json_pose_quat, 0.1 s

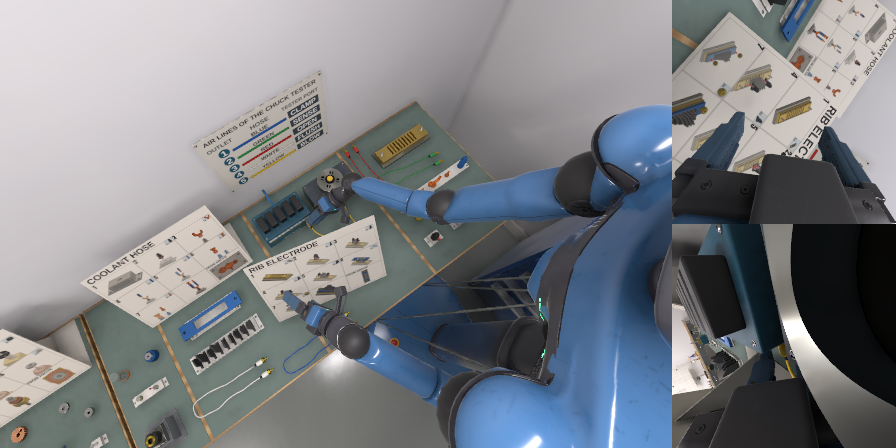R 629 -20 56, 34 67 -66, -23 -62 -75, 27. L 456 240 239, 82 0 -57, 56 20 80, 94. Base. Camera 289 226 1157, 22 -24 -94, -82 -57 -5
{"right": {"position": [0.629, -0.020, 0.056], "rotation": [0.396, -0.894, 0.177, -0.111], "gripper": 0.027}, "left": {"position": [0.456, 0.240, 0.239], "rotation": [0.356, 0.562, 0.686, 0.294], "gripper": 0.094}, "base": [0.000, 0.000, 0.000]}

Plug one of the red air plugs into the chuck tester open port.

{"right": {"position": [0.603, -0.048, 0.083], "rotation": [0.406, -0.889, 0.175, -0.122]}, "left": {"position": [0.455, 0.240, 0.240], "rotation": [0.357, 0.561, 0.686, 0.295]}}
